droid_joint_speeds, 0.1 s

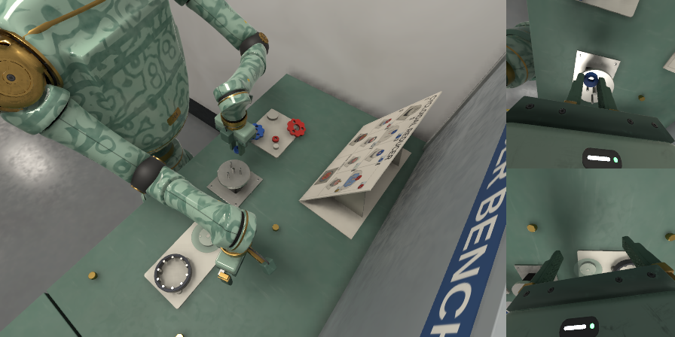R joints 30 -10 14 89 103 148 104, 473 -260 113, 0 0 -100, 0 -100 0, 110. L joints 48 17 -72 110 98 -133 26, 329 30 133, 0 0 -100, 97 -24 0, 25. Torso joints 437. Base. Camera 582 -405 806, -22 49 -84, 91 41 -1

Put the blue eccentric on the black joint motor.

[0.00, 0.00, -0.01, 0.01, -0.02, 0.02, -0.01, 0.00, -0.04, -0.46, 0.05, -0.45, -0.13, -0.05, 0.04, 0.85, -0.001, 0.000, 0.000, 0.00]
